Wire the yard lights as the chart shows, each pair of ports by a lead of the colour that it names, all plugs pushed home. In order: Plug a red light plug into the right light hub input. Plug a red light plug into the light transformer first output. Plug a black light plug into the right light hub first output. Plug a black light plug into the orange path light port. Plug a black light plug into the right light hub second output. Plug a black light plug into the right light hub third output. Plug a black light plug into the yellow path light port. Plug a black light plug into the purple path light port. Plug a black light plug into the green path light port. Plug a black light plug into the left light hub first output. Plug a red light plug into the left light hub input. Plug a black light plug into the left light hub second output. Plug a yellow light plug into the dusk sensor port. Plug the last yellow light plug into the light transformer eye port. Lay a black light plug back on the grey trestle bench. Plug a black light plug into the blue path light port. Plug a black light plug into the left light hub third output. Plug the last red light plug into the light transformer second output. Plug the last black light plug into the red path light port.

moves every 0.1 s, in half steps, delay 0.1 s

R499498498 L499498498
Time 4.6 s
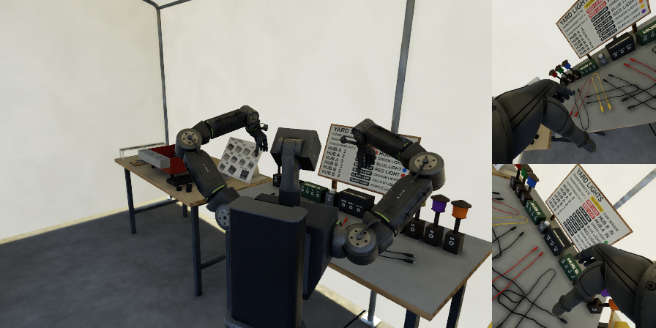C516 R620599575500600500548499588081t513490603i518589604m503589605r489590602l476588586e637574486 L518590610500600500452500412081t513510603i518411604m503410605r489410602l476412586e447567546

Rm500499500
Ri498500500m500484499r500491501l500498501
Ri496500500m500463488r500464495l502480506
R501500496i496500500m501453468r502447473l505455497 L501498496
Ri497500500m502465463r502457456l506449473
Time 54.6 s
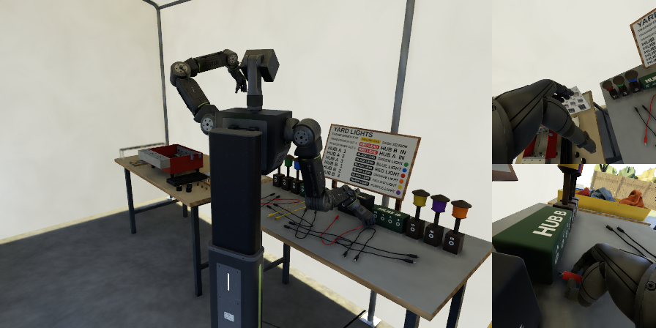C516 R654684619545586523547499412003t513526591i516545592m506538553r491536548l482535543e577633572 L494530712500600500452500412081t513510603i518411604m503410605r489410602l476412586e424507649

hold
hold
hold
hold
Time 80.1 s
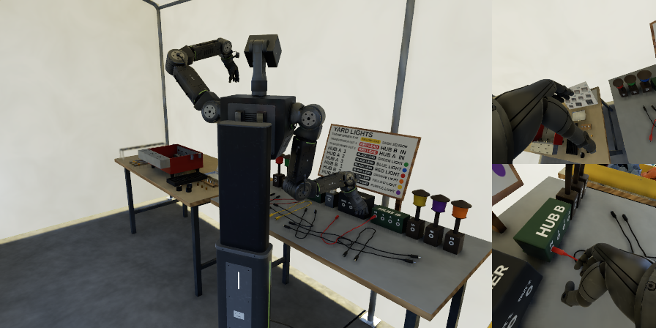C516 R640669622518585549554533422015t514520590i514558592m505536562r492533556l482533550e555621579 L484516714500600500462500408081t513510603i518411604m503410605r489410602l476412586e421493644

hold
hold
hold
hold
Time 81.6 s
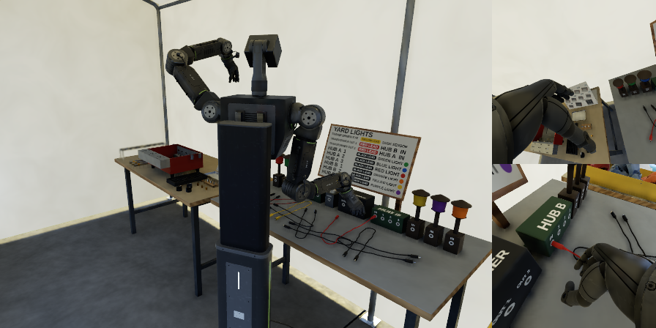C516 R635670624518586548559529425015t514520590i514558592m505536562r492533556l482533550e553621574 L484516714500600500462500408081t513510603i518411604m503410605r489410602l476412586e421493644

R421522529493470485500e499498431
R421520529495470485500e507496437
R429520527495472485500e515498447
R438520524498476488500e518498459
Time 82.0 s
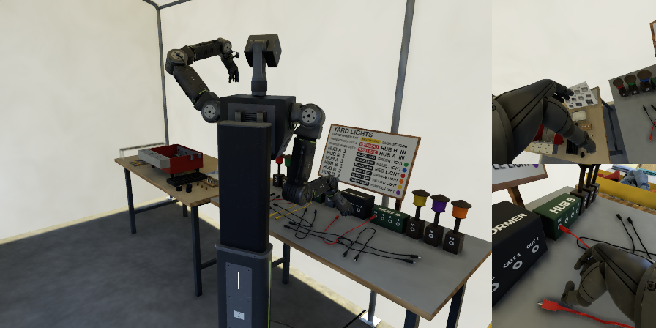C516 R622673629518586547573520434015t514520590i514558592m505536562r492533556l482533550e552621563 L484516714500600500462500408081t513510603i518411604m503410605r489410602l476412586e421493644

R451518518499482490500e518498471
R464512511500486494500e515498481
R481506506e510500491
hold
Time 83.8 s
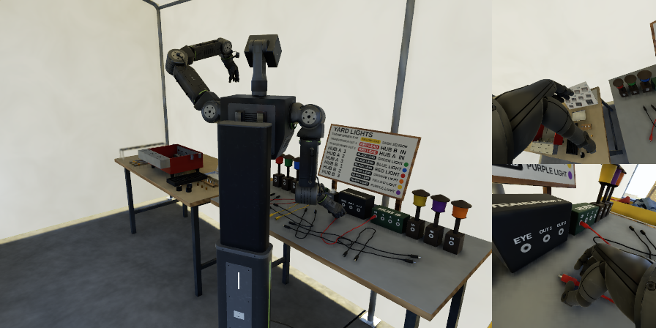C516 R618682640528587541584500445015t514520590i514558592m505536562r492533556l482533550e563622565 L484516714500600500462500408081t513510603i518411604m503410605r489410602l476412586e421493644

R504522501
R502512499
R501506497
hold
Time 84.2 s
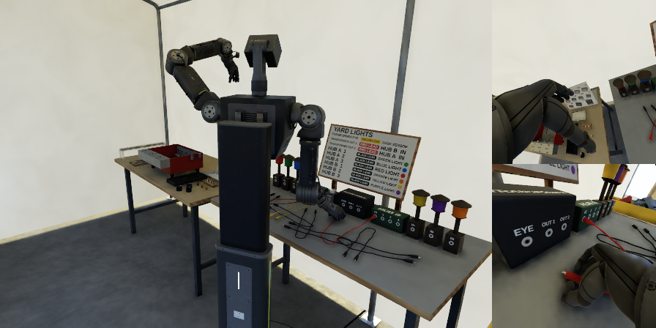C516 R619686641528587541584499445015t514520590i514558592m505536562r492533556l482533550e564622568 L484516714500600500462500408081t513510603i518411604m503410605r489410602l476412586e421493644

hold
hold
hold
hold
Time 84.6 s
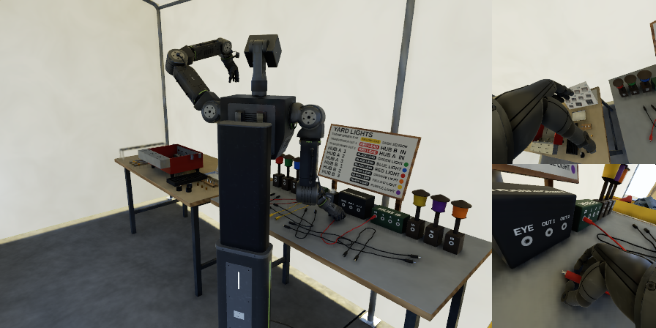C516 R619686641528587541584499445015t514520590i514558592m505536562r492533556l482533550e565622568 L484516714500600500462500408081t513510603i518411604m503410605r489410602l476412586e421493644

hold
hold
hold
R501502497
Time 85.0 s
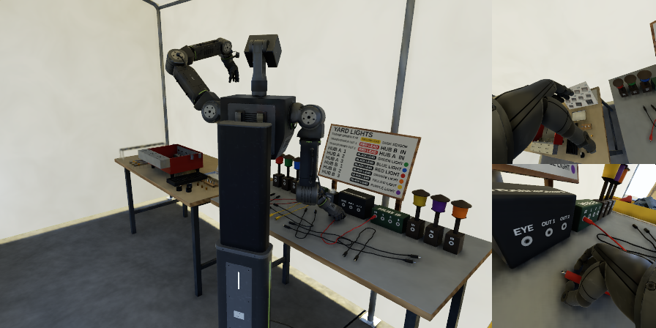C516 R619686641528587541584499445015t514520590i514558592m505536562r492533556l482533550e565622568 L484516714500600500462500408081t513510603i518411604m503410605r489410602l476412586e421493644

hold
R501502497
R499502498
R499502498i500499500
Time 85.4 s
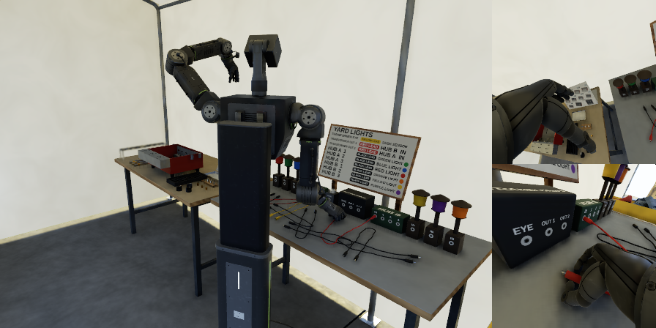C516 R619686640528587541584499445015t514520590i514558592m505536562r492533556l482533550e565622568 L484516714500600500462500408081t513510603i518411604m503410605r489410602l476412586e421493644

Rt500505500i500495500
hold
Ri500495500
Ri501495500
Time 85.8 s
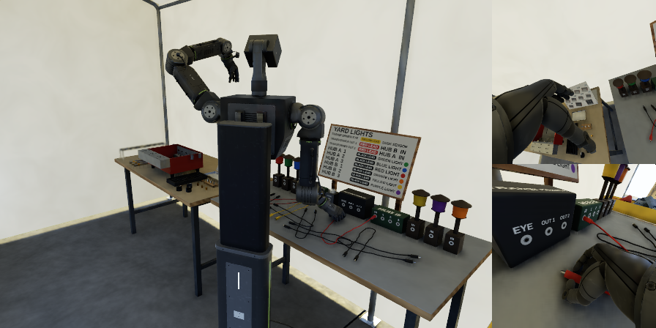C516 R619686640528587541584499445009t514524590i514554592m505536562r492533556l482533550e565622568 L484516714500600500462500408081t513510603i518411604m503410605r489410602l476412586e421493644

Rt500501500i501495500
Rt500502500i501495500
Rt500503500i500495500
Rt500498500i500494500
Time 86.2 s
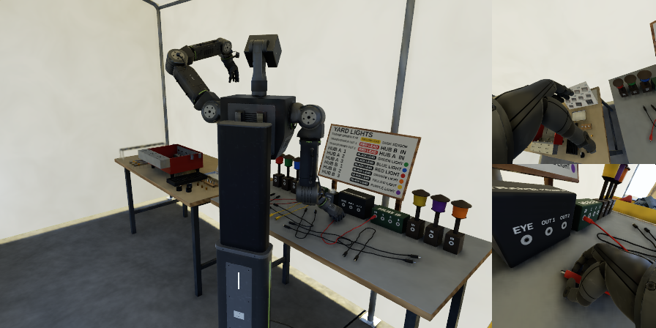C516 R619686641528587541584499445004t514526590i516549592m505536562r492533556l482533550e565622568 L484516714500600500462500408081t513510603i518411604m503410605r489410602l476412586e421493644

Rt500501499i500497498
R501502497t501506497i502494495m500500498r500500498l500500499
Rt501512495i502492494m500500497l500500498
Rr500500497l501500498
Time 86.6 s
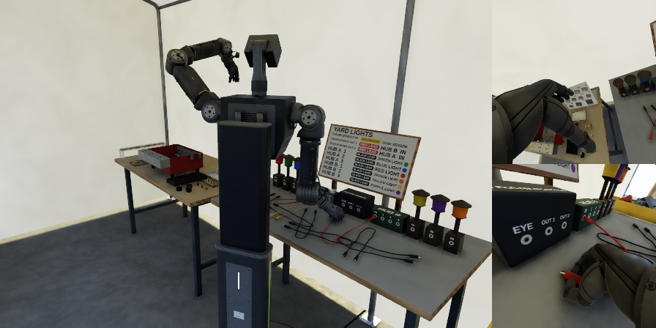C516 R619686641528587541584499445003t514526590i516547591m505536560r492534554l482533549e565622568 L484516714500600500462500408081t513510603i518411604m503410605r489410602l476412586e421493644

Rt501512495i501490495m500500497l501500498
Rr500500498l501500498
R501502497m500500497r500500498l500500498
Rr500500498l500500498
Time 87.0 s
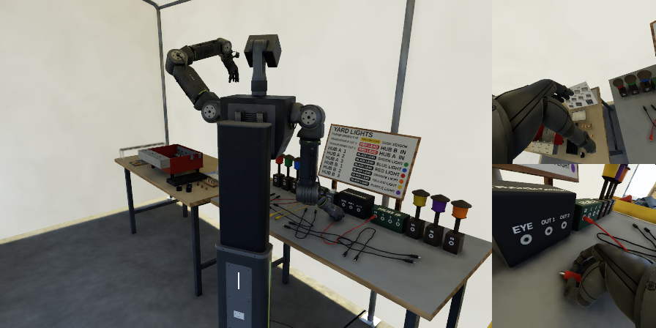C516 R619686640528587541584499445002t514527590i518547592m505537557r492533552l483533546e565622568 L484516714500600500462500408081t513510603i518411604m503410605r489410602l476412586e421493644

hold
Rt502511495m500500498r500500498l500500498
hold
hold
Rm500501498r500501499l500501499
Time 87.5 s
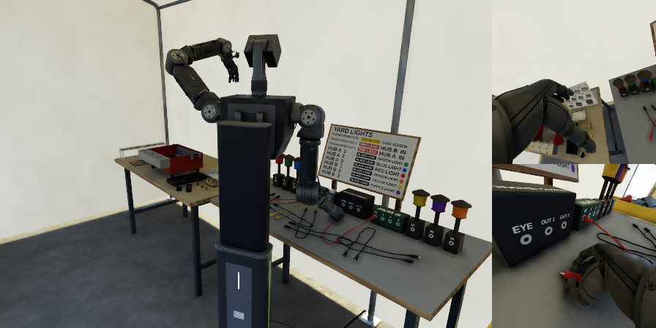C516 R619686640528587541584499445002t514527590i518547592m505537555r492533549l482533544e565622568 L484516714500600500462500408081t513510603i518411604m503410605r489410602l476412586e421493644

hold
hold
R502492499
R502482499r500501499l500501500
R502470499500502500500
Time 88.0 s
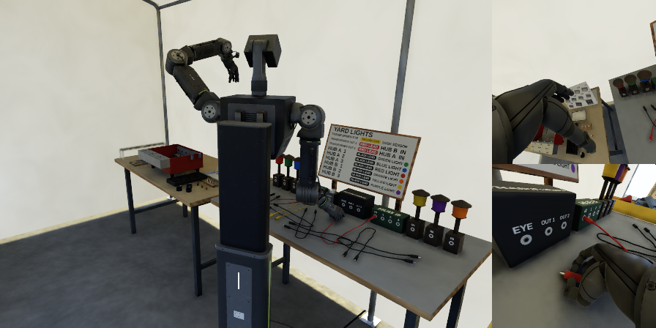C516 R619686641528587541584499445003t514527590i518547592m505537553r492534548l482534543e565622568 L484516714500600500462500408081t513510603i518411604m503410605r489410602l476412586e422493644

R501462497501504502500
R505466494504510507500
R510474493509518514500t503512494i500490493r499501499
R515484493510522518500
